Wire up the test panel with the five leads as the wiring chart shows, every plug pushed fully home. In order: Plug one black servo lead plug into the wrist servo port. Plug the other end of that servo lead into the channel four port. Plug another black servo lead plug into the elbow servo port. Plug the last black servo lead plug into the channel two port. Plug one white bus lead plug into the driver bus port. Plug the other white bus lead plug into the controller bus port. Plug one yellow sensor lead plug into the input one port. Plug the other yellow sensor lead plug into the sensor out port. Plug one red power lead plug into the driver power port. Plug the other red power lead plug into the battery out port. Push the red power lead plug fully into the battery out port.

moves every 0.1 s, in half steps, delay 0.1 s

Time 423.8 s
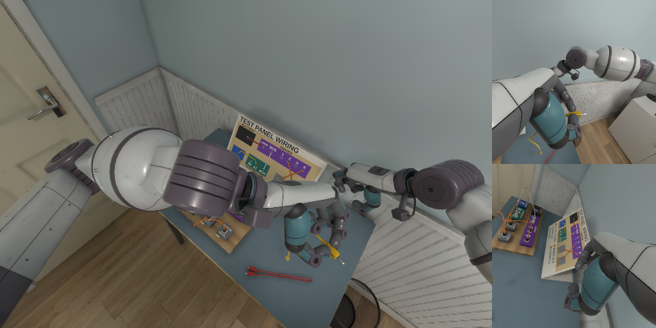C552 R580645329500600499451501587017t524532634i525585635m508554593e632583202 L539598280548571449426502433000t525458634i527433636m509444578e403618334

hold
hold
hold
hold
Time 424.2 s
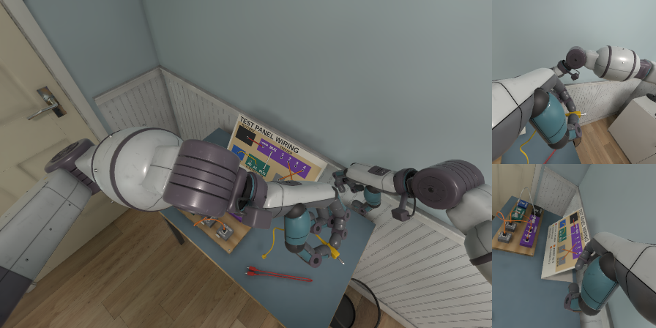C552 R580645329500600499451501587017t524532634i525585635m508554593e632583202 L539598280548571449426502433000t525458634i527433636m509444578e403618334

hold
hold
hold
hold
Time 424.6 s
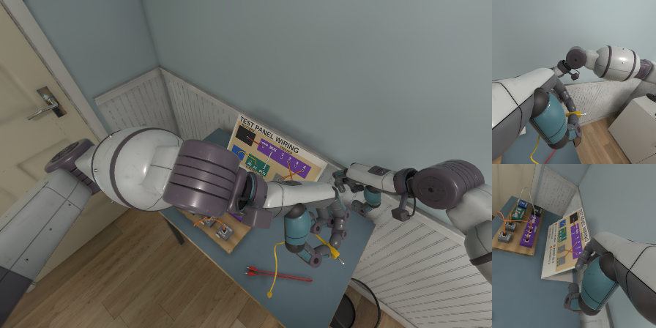C552 R580645329500600499451501587017t524532634i525585635m508554593e632583202 L539598280548571449426502433000t525458634i527433636m509444578e403618334

hold
hold
hold
hold
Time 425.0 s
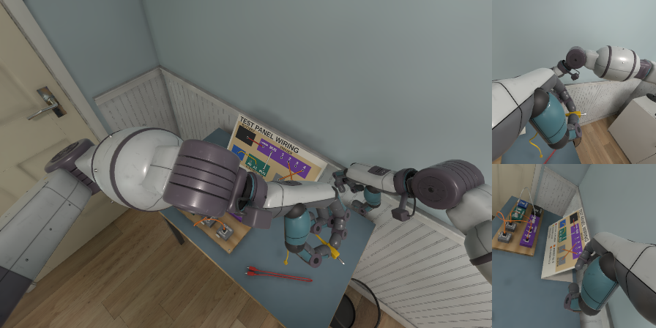C552 R580645329500600499451501587017t524532634i525585635m508554593e632583202 L539598280548571449426502433000t525458634i527433636m509444578e403618334

hold
hold
hold
hold
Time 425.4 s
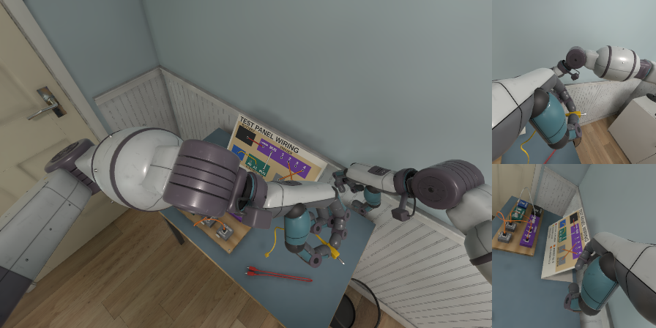C552 R580645329500600499451501587017t524532634i525585635m508554593e632583202 L539598280548571449426502433000t525458634i527433636m509444578e403618334

hold
hold
hold
hold
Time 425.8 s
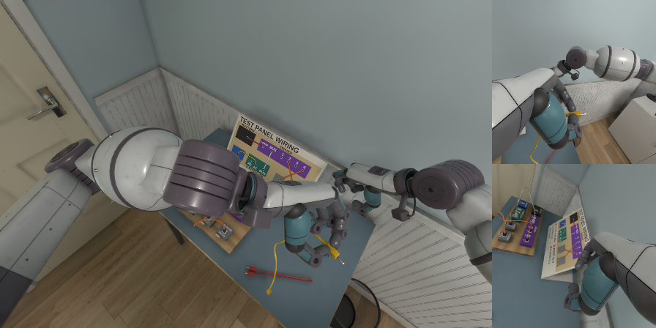C552 R580645329500600499451501587017t524532634i525585635m508554593e632583202 L539598280548571449426502433000t525458634i527433636m509444578e403618334

hold
hold
hold
hold
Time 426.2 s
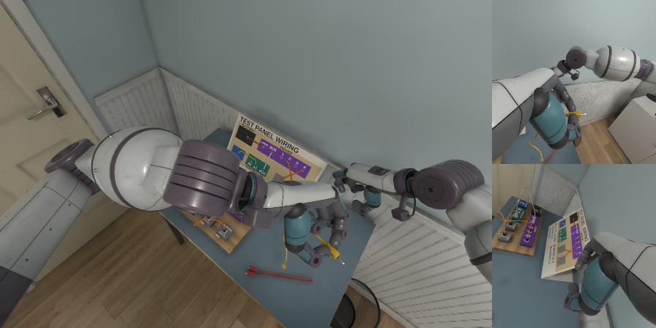C552 R580645329500600499451501587017t524532634i525585635m508554593e632583202 L539598280548571449426502433000t525458634i527433636m509444578e403618334

hold
hold
hold
hold
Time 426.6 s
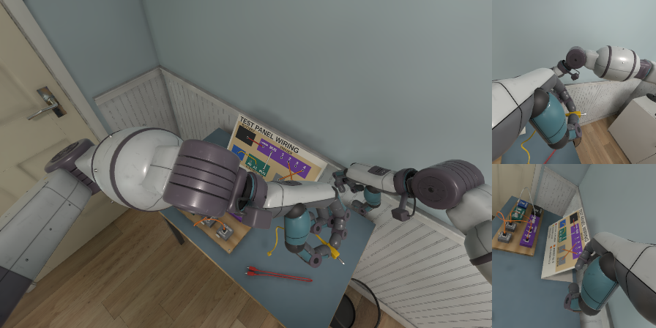C552 R580645329500600499451501587017t524532634i525585635m508554593e632583202 L539598280548571449426502433000t525458634i527433636m509444578e403618334

hold
hold
hold
hold
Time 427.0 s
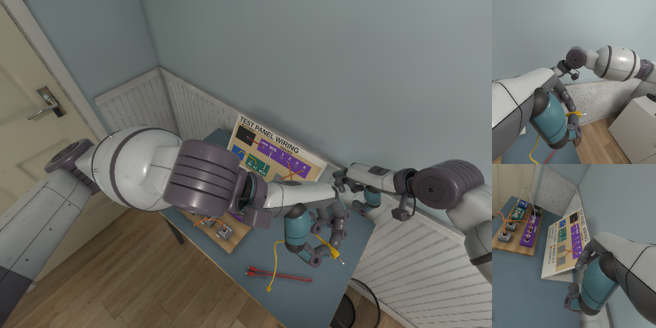C552 R580645329500600499451501587017t524532634i525585635m508554593e632583202 L539598280548571449426502433000t525458634i527433636m509444578e403618334

hold
hold
hold
hold
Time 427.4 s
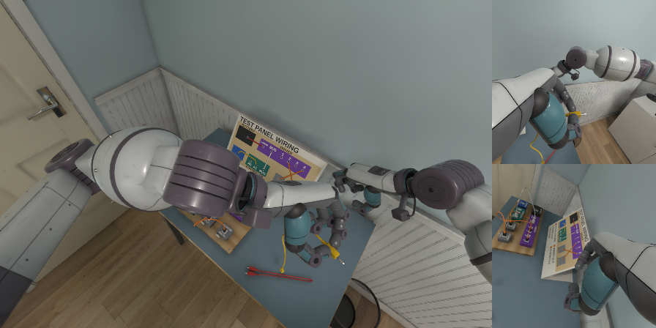C552 R580645329500600499451501587017t524532634i525585635m508554593e632583202 L539598280548571449426502433000t525458634i527433636m509444578e403618334

hold
hold
hold
L485486508500496500500
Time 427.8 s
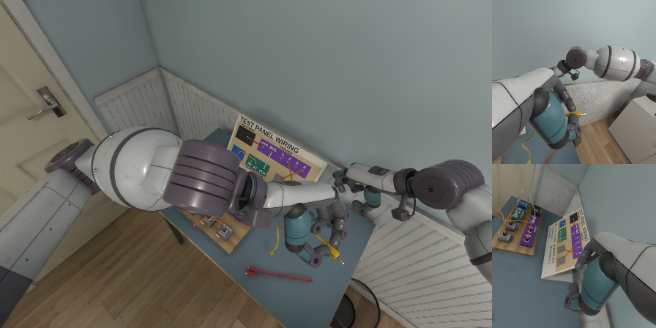C552 R580645329500600499451501587017t524532634i525585635m508554593e632583202 L539598280548571449426502433000t525458634i527433636m509444578e403618334

L466470515498494499500
R498498499 L445454523498492499500
L428446530497488497500
L418448535497488497500t502489495i502510493e414472494
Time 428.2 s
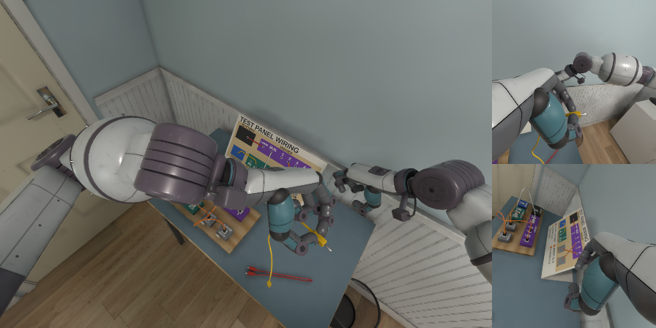C552 R580645329500600499451501587017t524532634i525585635m508554593e632583202 L531590284552570451430502429000t525458634i527433636m509444578e397615335

L414456541497488497500t502487494i503512492
L412462546497488497500t502486493i503514491
L411468550496488499500t502484492i502516490
L413474553496488499500t502482491i500517489
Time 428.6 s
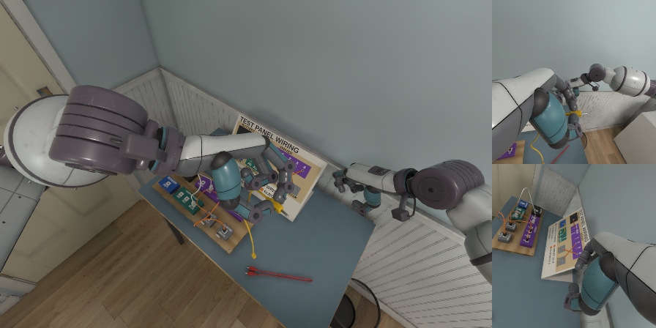C552 R580645329500600499451501587017t524532634i525585635m508554593e632583202 L512581293558568455437502422000t525457634i530433636m509444578e377611332

L412480554497488497500t503480490i503519488
L410488556497488497500
R497502501 L411492558497488497500i504519487
R480514504501498498500 L412496561497488497500
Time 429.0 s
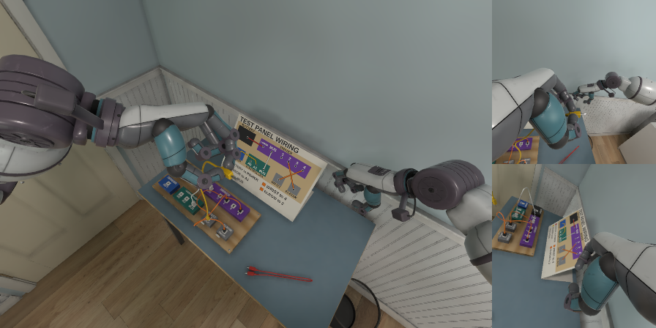C552 R580645329500600499451501587017t524532634i525585635m508554593e632583202 L493576305564565460445502416000t524457634i527433636m509444578e354611323

R460530507501494496500 L414500561497486497500
R437540514503490490500 L419500565497486497500t503484492i503516490
R417542518506486487500 L422502570497488497500t503487493i502513491e424500435
R404540519509484486500 L426504578497488497500t503491496i502510494m500500499
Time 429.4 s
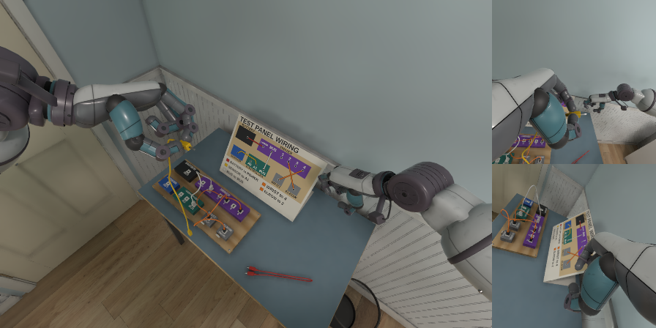C552 R569652331505600501446502584017t524532634i525585635m508554593e632583207 L475576319570562465454501411000t524457634i528433636m509444578e334614309

R402532520510482486500 L429502581497486497500t502490495i500511493
R400528519509482486500e485496583 L435504582497486495500t502487494i497512492m500501500
R399520521510484486500e482494585 L439502584497486495500t501490496i499509495
R399514521510484488500e477498587 L442502587499486496500m500500501
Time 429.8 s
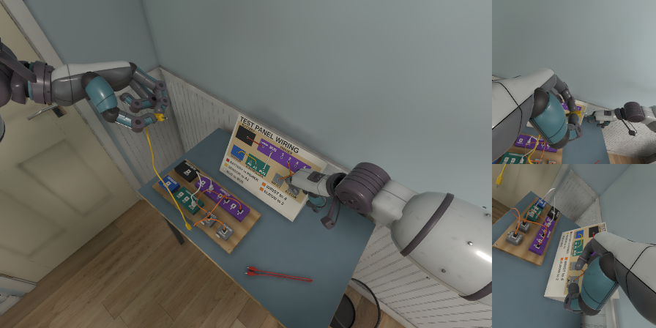C552 R548659336515598509436503577017t524532634i525585635m508554593e629583224 L459576337575559471463501407000t526457634i529433636m509444578e322614297

R397510521510484488500e472500590 L444502587499486497500
R397510521510484488500e465502594 L448504588499486497500t502488494i501511493
R397506521512484489500e461504593 L447502590499486496500t502489495i501510494
R397506521512484489500e457506591 L450506593499486496500t502488494i502511493
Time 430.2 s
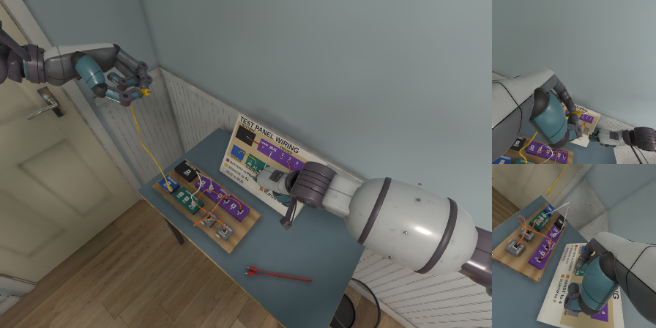C552 R526661341522596518428504569017t524532634i525585635m508554593e623582244 L447577357579557477472500404000t525458634i527433636m509444578e318614293

R397504521512482489500e451508592 L453506592499486496500t503486493i503513492
R397500521514482490500e445506590 L458502583499488496500t503484492i503514491
R398506519511484491500e441508589 L465506573499488497500t503483491i504516490
R399502521513484491500e436508585 L475502555501490498500t503481490i504518488
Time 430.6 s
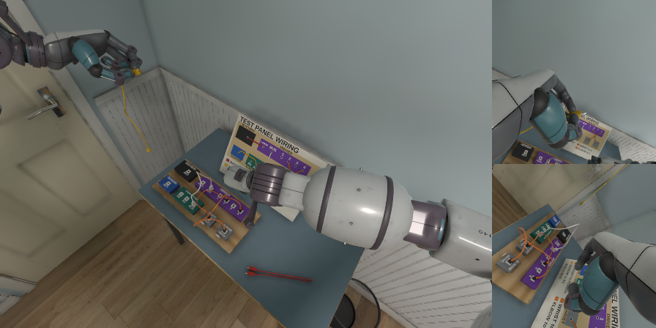C552 R503662346527592530420505559017t524532634i525585635m508554593e612583265 L437578377583554483481499402000t525457634i528433636m509444578e319615293

R399500521514484490500e433508582 L482500538501494498500t503480489
R400504519514484490500e430512579 L492502519
R399504521513484491500e427512574 L498500506t503483491i504515490
R399506521515482492500e424512569 Lt503486493i503513492m500500499
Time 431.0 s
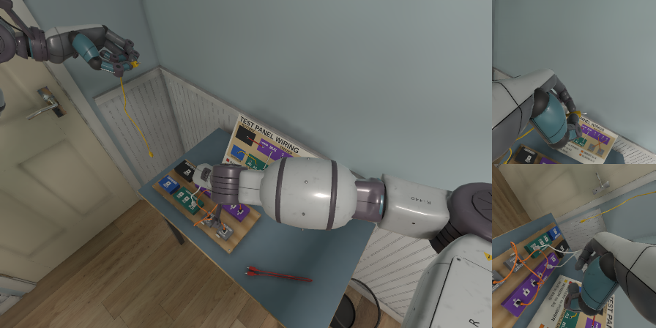C552 R481662352530586541414506550017t524532634i525585635m508554593e597585283 L434578384584553486484499401000t525457634i527433636m509444578e320616294

R401504522515482492500e422512564 Lt502490496i502509495
R401508522514484494500e421514559 L501500498500498500500
R401510524514484494500e418514554
R401514522514484494500e418518548 Lm500500501
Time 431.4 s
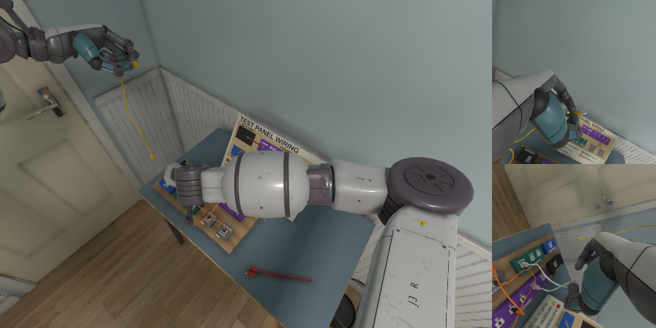C552 R459663357529579554408506539017t524532634i525585635m508554593e579588298 L434578384584553487485499401000t526458634i528433636m509444578e320616295

R403518522514484494500e417522544
R404524525516482495500e419526538
R408528528516482495500e421528532
R411532531516484496500e423532526
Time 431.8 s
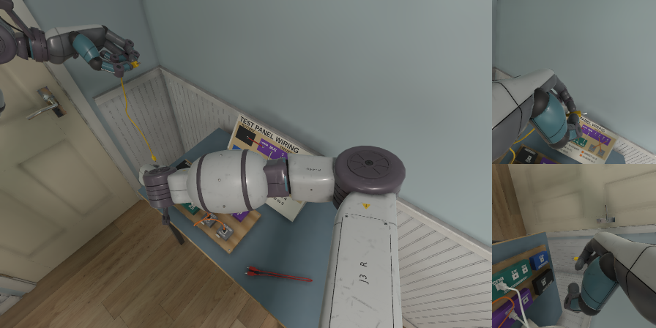C552 R438667363525571565404508529017t524532634i525585635m508554593e561592308 L434578384584553487485499401000t526457634i528433636m509444579e320616294

R417540533516484496500e428538522
R432542538514484496500e441538515
R450540541511486497500e455534509
R473526540509490499500e474520504
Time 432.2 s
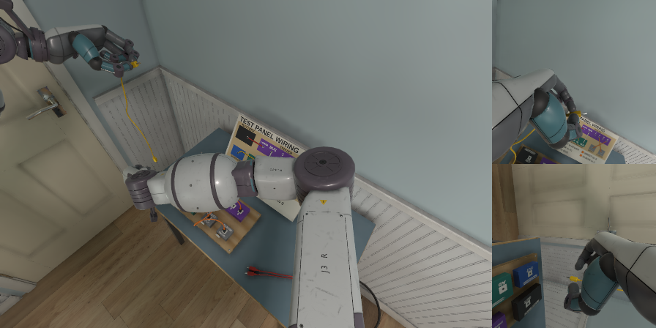C552 R420675372520564575402509519017t524532634i525585635m508554593e544599313 L434578384584553487485499401000t526457634i528433636m509444579e320616294

R492514531e489510501
R500504519504498501500e501504498
hold
hold
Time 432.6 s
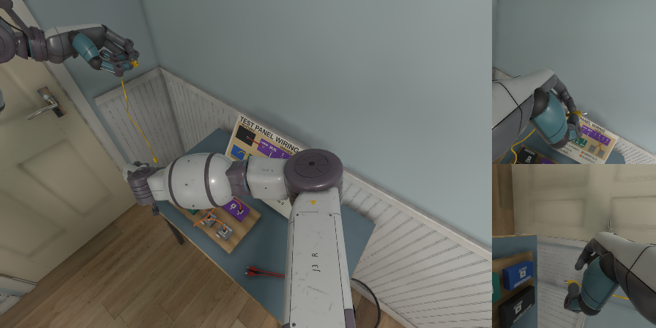C552 R418678377518561577402508516017t524532634i525585635m508554593e540601314 L434578384584553487485499401000t526457634i528433636m509444579e320616294

hold
hold
hold
R502500501
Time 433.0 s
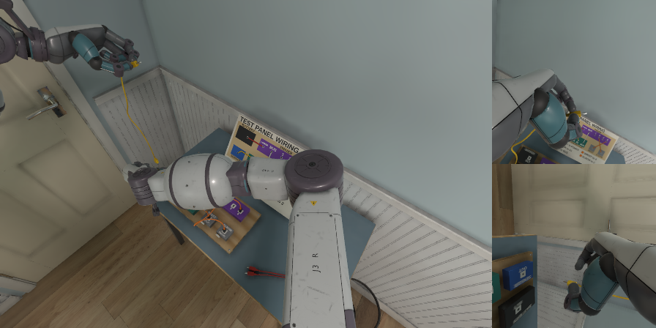C552 R418678377518561578402508516017t524532634i525585635m508554593e540602314 L434578384584553487485499401000t526457634i528433636m509444579e320616294

hold
hold
hold
hold
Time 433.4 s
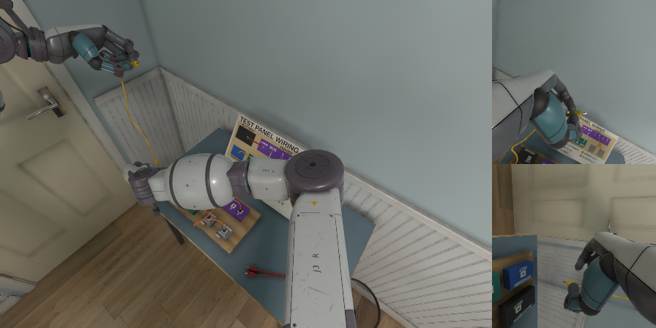C552 R418678377518561578402508516017t524532634i525585635m508554593e540602314 L434578384584553487485499401000t526457634i528433636m509444579e320616294

hold
hold
hold
hold
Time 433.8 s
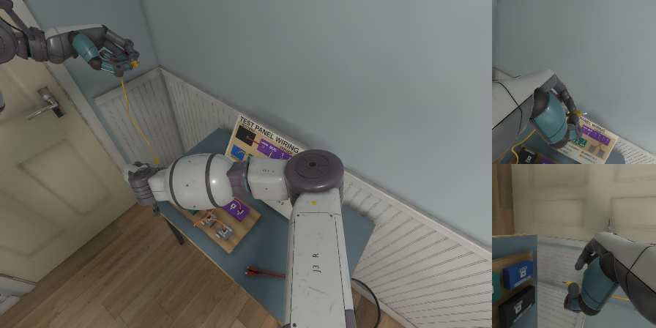C552 R418678377518561578402508516017t524532634i525585635m508554593e540602314 L434578384584553487485499401000t526457634i528433636m509444579e320616294

hold
hold
hold
hold
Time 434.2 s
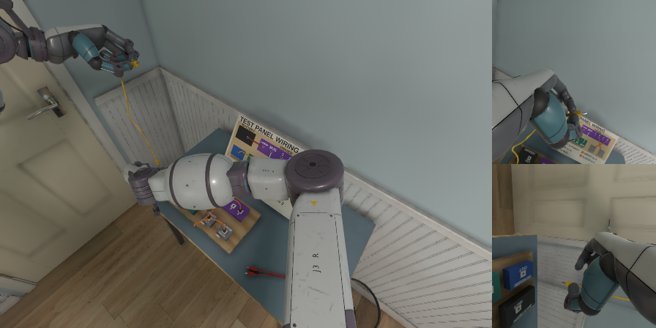C552 R418678377518561578402508516017t524532634i525585635m508554593e540602314 L434578384584553487485499401000t526457634i528433636m509444579e320616294

hold
hold
hold
hold
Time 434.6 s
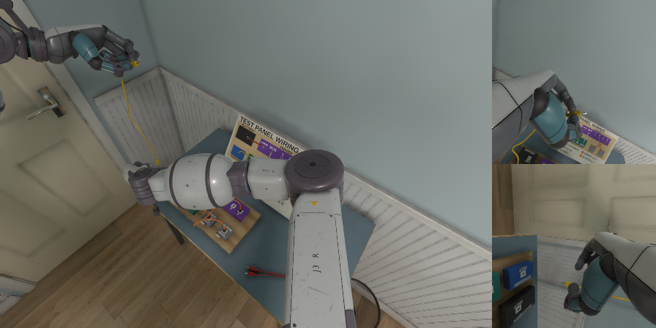C552 R418678377518561578402508516017t524532634i525585635m508554593e540602314 L434578384584553487485499401000t526457634i528433636m509444579e320616294

hold
R498502512500504500500i500499500
R497502524500510500500
R495502530501514498500
R496502532501514498500t500501500
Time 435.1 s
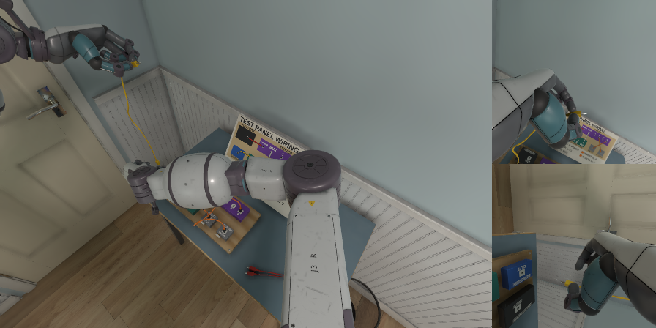C552 R418678380520561577402508519017t524532634i525584635m508554593e538602314 L434578384584553487485499401000t526457634i528433636m509444579e320616294

R496502532501514498500
R501500532501514498500
R502498526501510498500e480494504
R506498523
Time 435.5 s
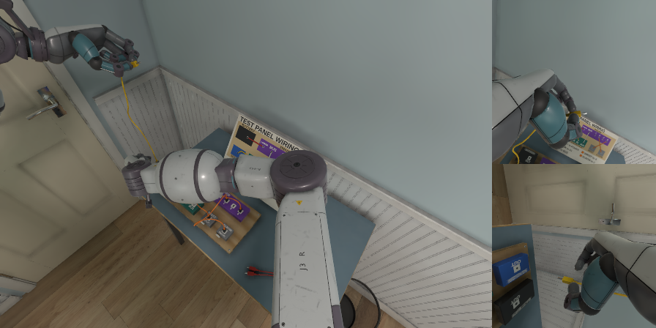C552 R418679387529560574405510530017t524532634i525584635m508554593e532604315 L434578384584553487485499401000t526457634i528433636m509444579e320616294

R504500514
hold
R500500500
hold
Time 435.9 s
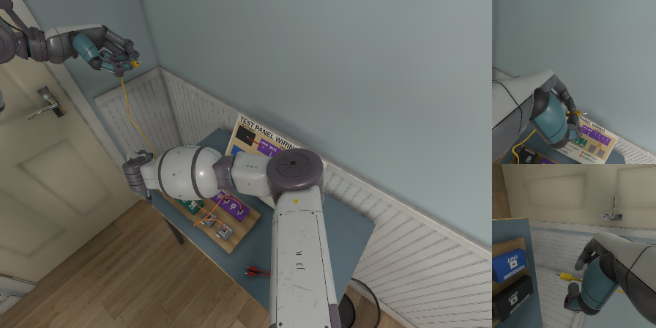C552 R419679390531560574406510532016t524532634i525584635m508554593e531603316 L434578384584553487485499401000t526457634i528433636m509444579e320616294

hold
R501506498502502501500
R503514497503504499500
R503516497503504499500
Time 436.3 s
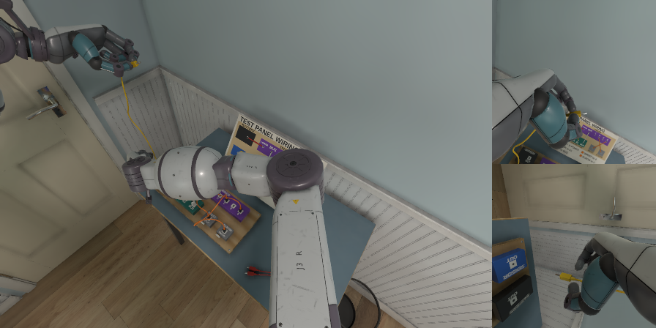C552 R419679390532559574406510532016t524532634i525584635m508554593e531603316 L434578384584553487485499401000t526457634i528433636m509444579e320616294

R501510498502504501500
R501506498
R501502498t500501500i500498500
R503500497t500502500i500499500
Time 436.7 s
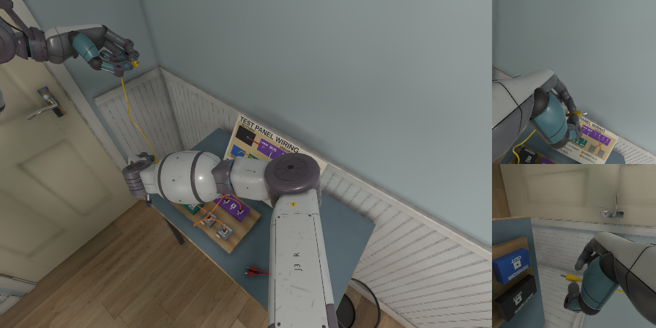C552 R419682389534559574407510535016t524532634i525584635m508554593e530606315 L434578384584553487485499401000t526457634i528433636m509444579e320616294

R505500497t501504498i501496498m500500499
Rt500501500i500498500m500501500
Rt500503500i501495500
Rm500500501
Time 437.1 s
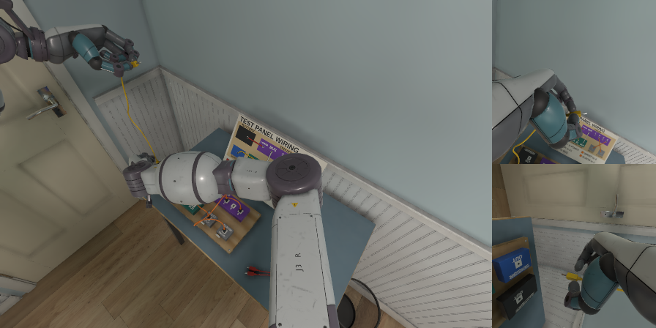C552 R420682389534559574407510535012t524535633i526581634m508554592e531606315 L434578384584553487485499401000t526457634i528433636m509444579e320616294

Rt500503500i501495500
Rt500503500i500495500
Rt500503500i500495500
Ri500495500
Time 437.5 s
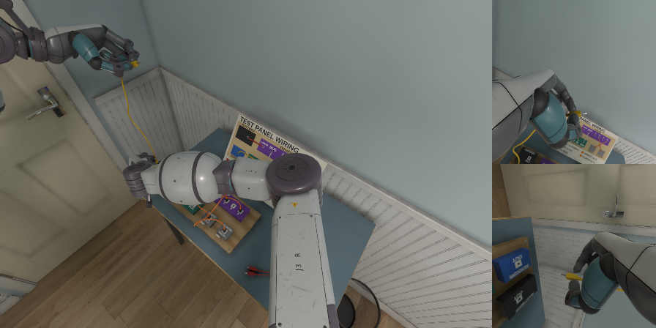C552 R420682389534559574407510535007t524538633i527576635m508554593e531606315 L434578384584553487485499401000t526457634i528433636m509444579e320616294

Rt500503500i501495500
Rt500504500i501495500
Rt500501500i501495500
Rt501507497i501494497m500500498
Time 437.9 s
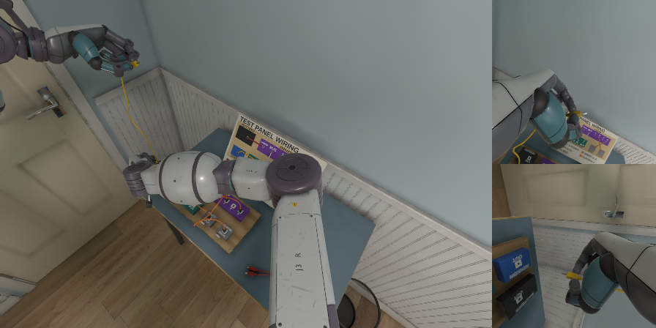C552 R420682389534559574407510535002t524540634i527571636m508554593e531606315 L434578384584553487485499401000t526457634i528433636m509444579e320616294

Rt501515493i502487492m501499496
Rt502521489i503482488
Rm500500496
Rt503519491m500500496
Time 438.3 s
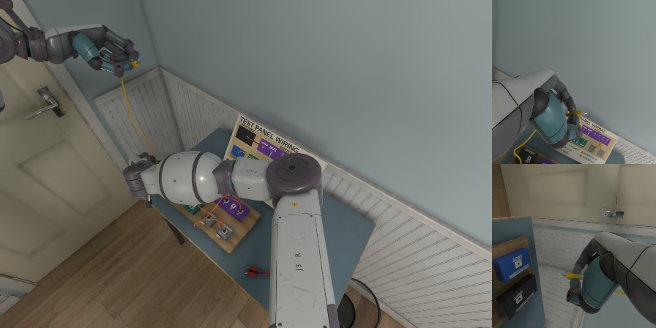C552 R420682389534559574407510535000t524542633i527569635m509554591e531606315 L434578384584553487485499401000t526457634i528433636m509444579e320616294

Rm500500496
Rm500500496
hold
Rt504519491i502482489m500500496
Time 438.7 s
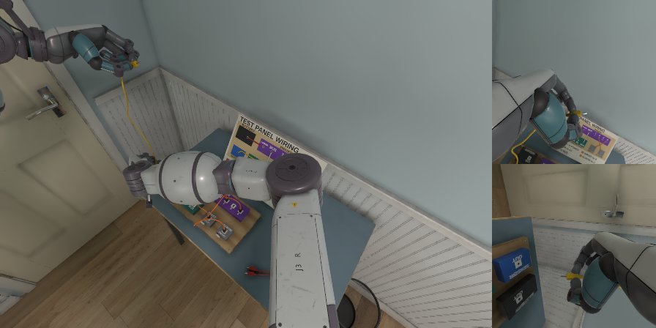C552 R420682389534559574407510535000t523543633i529569635m509554586e531606315 L434578384584553487485499401000t526457634i528433636m509444579e320616294

hold
Rm500500496
R500504500 L500502500
R503514499502498501500 L500520500
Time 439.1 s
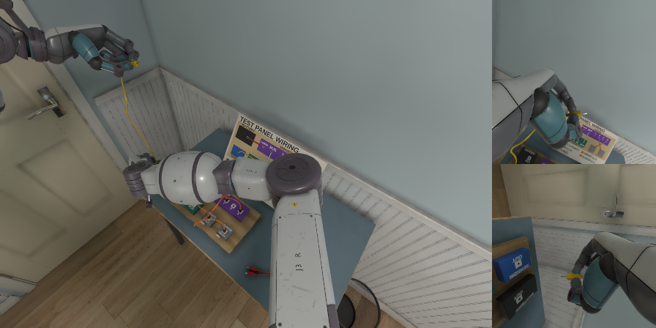C552 R420682389534559574407510535000t522543633i528569635m509554582e531606315 L434578384584553487485499401000t526457634i528433636m509444579e320616294

R505528497503496505500m500501498 L503540499
R508546496503492511500e527540487 L505564497
R509560497503486518500e539556481 L505578497
R509570497504482520500e547574470 L505586497
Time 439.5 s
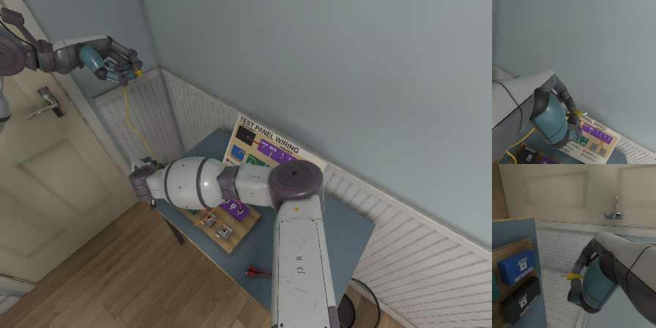C552 R421687389529559576405505532000t522543633i528569635m509555579e534611314 L435586383584553487485500401000t526457634i528433636m509444579e319619291

R511572497506482523500e547586462 L503586497
R509562497504484522500 L503574497t501489494i501510494
R508554496503486518500 L503564499t501490495i501509495
R504540499503490511500 L503544499
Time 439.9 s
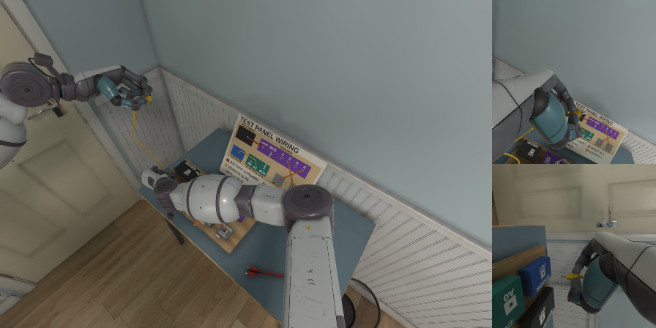C552 R422702388510560579403490520000t522543633i528569635m509555579e543628307 L435604383584553487485499401000t525458634i527433636m509444579e316625285

R502532501 L501532498
R500516500 L500516500
hold
hold
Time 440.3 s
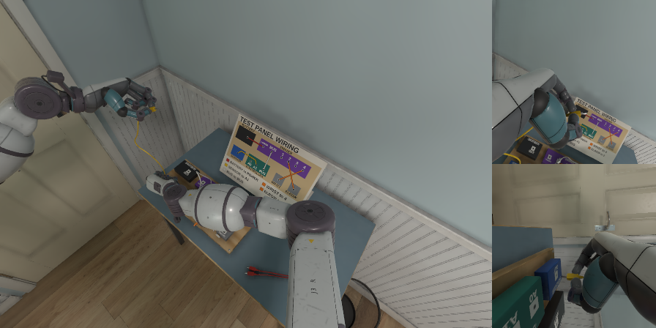C552 R422709387504560580402485516000t522543633i528569635m509555579e545636302 L436612383584553487485500401000t525458634i527433636m509444579e316627283

R502500501
hold
R497502503496500499500
R494504505493500496500
